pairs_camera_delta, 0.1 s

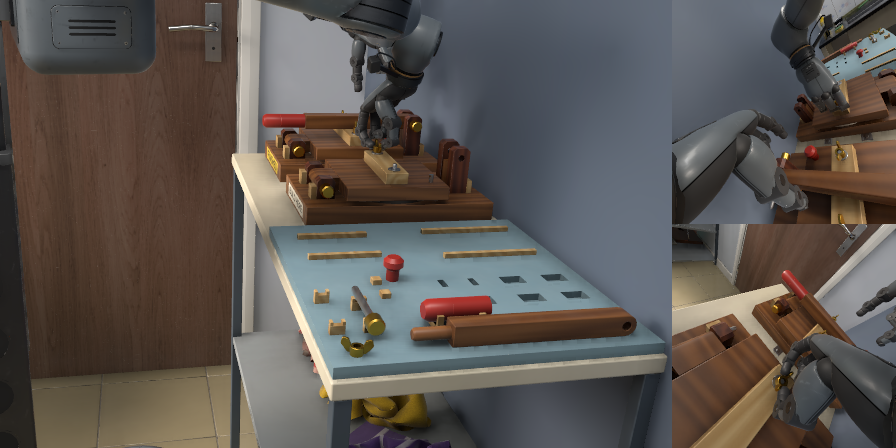R 81 -137 1416, 4 98 18, -49 -14 86, 7, tips 17 30 107, 25 63 109, 6 43 75, -13 40 66. L 83 -287 1580, 9 97 20, -73 -7 68, 56, tips 17 3 124, 28 -95 125, 6 -44 75, -13 -41 66. Base. Camera 1246, 6 -94 -34

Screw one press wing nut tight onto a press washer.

R: position x=+0 y=+2 z=-1 rotation rx=-0.9 ry=+23.0 rz=+8.3 thumb thumb_x=+1 thumb_y=+0 thumb_z=+0 index index_x=+0 index_y=+0 index_z=+0 middle middle_x=+0 middle_y=+0 middle_z=+0 ring ring_x=+0 ring_y=+0 ring_z=+0 | L: position x=-1 y=-1 z=+1 rotation rx=+0.0 ry=+0.0 rz=-0.1 grip=+1 thumb thumb_x=+1 thumb_y=-1 thumb_z=+0 index index_x=+0 index_y=-1 index_z=+0 middle middle_x=+0 middle_y=+0 middle_z=+0 ring ring_x=+0 ring_y=+0 ring_z=+0 | base forward=+0 left=+0 turn_left=+0.0
